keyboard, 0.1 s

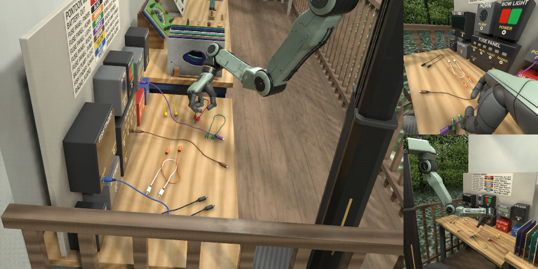R 62 846 1485, 27 88 -38, -87 6 -48, 11, tips 22 35 129, 23 78 131, 8 53 90, -13 48 80. Base. Camera 964, 3 54 84, 100 -6 0

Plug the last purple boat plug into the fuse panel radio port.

> d3 f9 s3 i3 q6 j2 x1
